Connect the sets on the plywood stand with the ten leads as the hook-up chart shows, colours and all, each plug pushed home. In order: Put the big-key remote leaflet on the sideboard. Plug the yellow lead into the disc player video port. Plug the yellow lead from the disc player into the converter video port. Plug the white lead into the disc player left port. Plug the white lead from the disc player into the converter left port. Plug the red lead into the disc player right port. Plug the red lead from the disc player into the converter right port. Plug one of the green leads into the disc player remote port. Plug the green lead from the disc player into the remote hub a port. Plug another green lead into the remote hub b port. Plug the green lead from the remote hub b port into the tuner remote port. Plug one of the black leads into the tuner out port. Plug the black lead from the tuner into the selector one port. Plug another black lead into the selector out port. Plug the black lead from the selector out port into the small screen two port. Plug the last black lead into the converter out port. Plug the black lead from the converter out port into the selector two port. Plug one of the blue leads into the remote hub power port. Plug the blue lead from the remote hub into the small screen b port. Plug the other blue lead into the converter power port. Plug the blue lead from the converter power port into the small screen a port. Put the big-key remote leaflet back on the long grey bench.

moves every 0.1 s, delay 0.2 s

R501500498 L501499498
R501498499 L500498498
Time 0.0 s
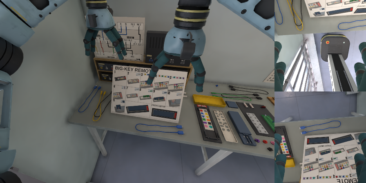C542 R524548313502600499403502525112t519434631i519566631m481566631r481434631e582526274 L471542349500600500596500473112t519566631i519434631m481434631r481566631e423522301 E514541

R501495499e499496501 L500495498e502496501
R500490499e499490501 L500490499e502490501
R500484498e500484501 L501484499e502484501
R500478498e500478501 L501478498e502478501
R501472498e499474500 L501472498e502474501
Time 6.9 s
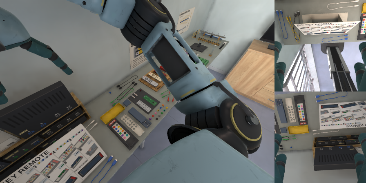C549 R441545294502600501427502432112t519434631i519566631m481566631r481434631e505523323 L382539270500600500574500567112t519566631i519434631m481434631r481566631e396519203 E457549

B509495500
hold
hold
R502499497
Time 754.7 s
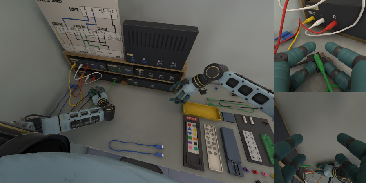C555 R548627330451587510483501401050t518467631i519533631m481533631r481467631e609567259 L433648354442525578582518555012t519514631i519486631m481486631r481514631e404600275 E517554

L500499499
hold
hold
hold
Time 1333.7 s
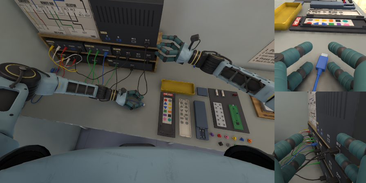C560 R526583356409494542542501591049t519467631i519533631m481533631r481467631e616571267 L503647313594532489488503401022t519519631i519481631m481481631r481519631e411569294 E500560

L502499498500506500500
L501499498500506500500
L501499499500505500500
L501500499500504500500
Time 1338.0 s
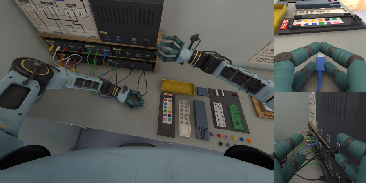C560 R526583356409494542542501591049t519467631i519533631m481533631r481467631e616571266 L503647313591532473470503405000t519504629i519495630m481487631r481514631e419567297 E500560

L491482500499493495500
L488482500499490494500
L485482501499488493500
L482483502500486492500
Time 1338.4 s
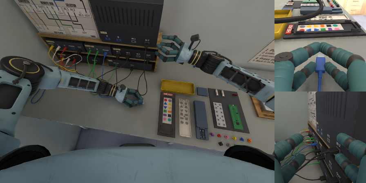C560 R526583356409494542542501591049t519467631i519533631m481533631r481467631e616571267 L501642313593529478476503403000t519504629i519495630m481487631r481514631e415565296 E500560

L481484503500484491500
L480485503500484491500
L479486503499483491500
L479486503499483491500
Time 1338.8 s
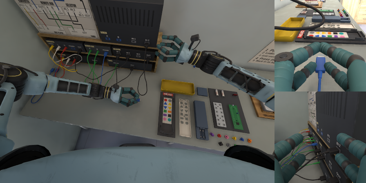C560 R526583356409494542542501591049t519467631i519533631m481533631r481467631e616571267 L497637314598521493492504400000t519504629i519495630m481487631r481514631e405565291 E500560

L479487503500483491500
L480486504501482493500
L480485505501482495500
L481484507501481497500
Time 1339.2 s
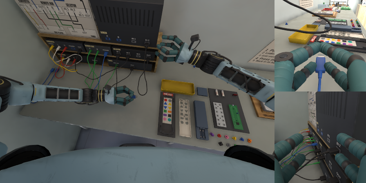C560 R526583356409494542542501591049t519467631i519533631m481533631r481467631e616571267 L490632316598511514514503401000t519504629i519495630m481487631r481514631e393568281 E500560

L481483508501481497500
L482482510501481497500
L483482511501481498500
L484482512501481498500
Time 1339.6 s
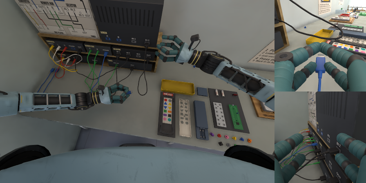C560 R526583356409494542542500591049t519467631i519533631m481533631r481467631e616571267 L484626319594507534534503406000t519504629i519495630m481487631r481514631e386568271 E500560

L485482512501481498500
L486482513501481498500
L488482514501481498500
L490481515500480499500
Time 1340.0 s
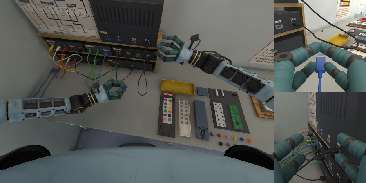C560 R526583356409494542542501591049t519467631i519533631m481533631r481467631e616571267 L480620324585505553553503415000t519504629i519495630m481487631r481514631e382569264 E500560

L491480515499480500500
L492479515498481501500
L492478516497481502500
L491478517497481502500
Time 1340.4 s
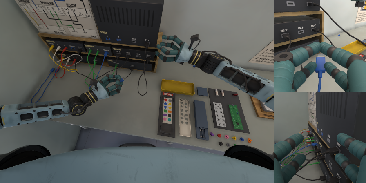C560 R526583356409494542542501591049t519467631i519533631m481533631r481467631e616571267 L477615329573505568568503427000t519504629i519495630m481487631r481514631e381569260 E500560

L491477518496481503500
L492478519496481503500
L494479520496481503500
L496480522496481503500e509498521
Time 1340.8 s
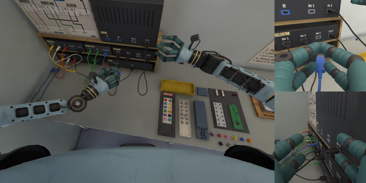C560 R526583356409494542542501591049t519467631i519533631m481533631r481467631e616571267 L474608336557509581582502442000t519504629i519495630m481487631r481514631e380569259 E500560

L498480523496481503500
L499479525495482503500
L500478527494482503500e518489536
L502474532493483503500e521474544
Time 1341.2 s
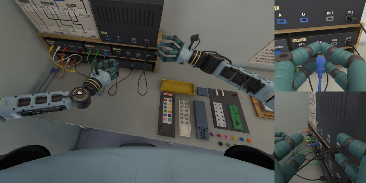C560 R526583356409494542542501591049t519467631i519533631m481533631r481467631e616571267 L472601344539514591592502460000t519504629i519495630m481487631r481514631e382568265 E500560

L504471537491485503500e526461548
L506472538490486503500e528457545
L506476538490487503500e529458539
L506483534492490502500e528467531
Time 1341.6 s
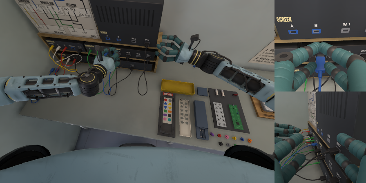C560 R526583356409494542542501591049t519467631i519533631m481533631r481467631e616571267 L473594355522523595597502477000t519504629i519495630m481487631r481514631e388562277 E500560

L505490530493492502500e526473525
L505495525494495501500e521481518
L504498520e516486514
L503499515497498500500e513488509
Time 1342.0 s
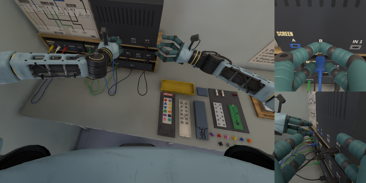C560 R526583356409494542542501591049t519467631i519533631m481533631r481467631e616571267 L474589367511533594599503488000t519504629i519495630m481487631r481514631e398550289 E500560

L502499509498499500500e508490506
L500500505e506493504
hold
hold
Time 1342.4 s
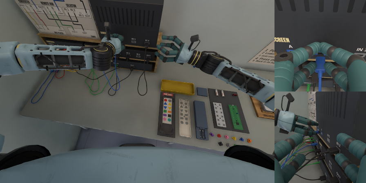C560 R526583356409494542542501591049t519467631i519533631m481533631r481467631e616571266 L475590371509535593599503489000t519504629i519495630m481487631r481514631e401547291 E500560

hold
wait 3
L500500499500501500500
L500501500e502495501
L499502501500502500500e503492501
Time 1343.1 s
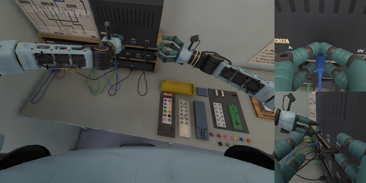C560 R526583356409494542542501591049t519467631i519533631m481533631r481467631e616571267 L475590372509536593599503489000t519504629i519495630m481487631r481514631e402546292 E500560

L499502502e502491501
L499502501500502500500e503492501
L500502501e502492501
L500503500500502500500e503493501
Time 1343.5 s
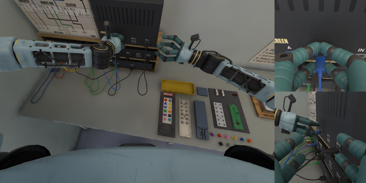C560 R526583356409494542542501591049t519467631i519533631m481533631r481467631e616571267 L475590372511535593599503487000t519504629i519495630m481487631r481514631e402544292 E500560

L500502501e502494501
Le502496501
hold
hold
